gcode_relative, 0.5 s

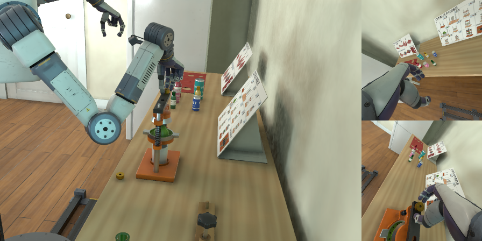R 522 -173 273, 0 0 -100, 75 67 0, 37, tips 15 21 124, 24 73 125, 7 73 125, -9 40 66, -22 39 60. L 471 328 383, 0 0 -100, -100 0 0, 52, tips 15 -13 124, 24 -80 125, 7 -80 125, -10 -40 66, -21 -39 60. Base. Camera 34 -1243 636, 43 82 -38, 90 -44 7

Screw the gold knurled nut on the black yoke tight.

T1 G91 G1 X0.9 Y0.0 Z-1.0 A0.0 B0.0 C-3.7 S22.5
T1 M100 (thumb) 0.1 4.1 0.0
T1 M100 (index) 0.0 -6.2 0.0
T1 M100 (middle) 0.0 -7.0 0.0
T2 G91 G1 X0.0 Y0.0 Z0.0 A0.0 B0.0 C0.0 S52.5
